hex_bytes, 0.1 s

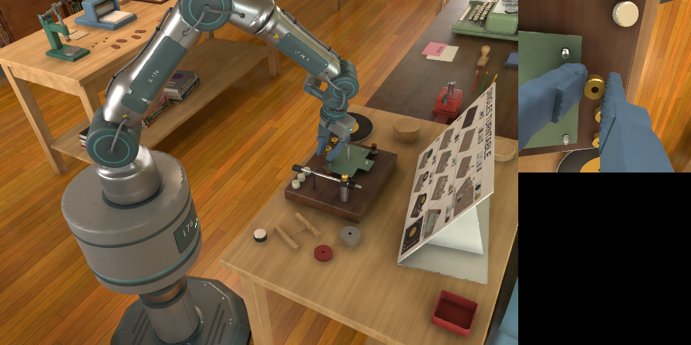R 100 795 1039, -19 97 15, -71 -24 66, 19. Base. Camera 876, -7 63 77, 99 10 0

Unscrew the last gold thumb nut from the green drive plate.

7EB8238187FC75EA80DB5800800800
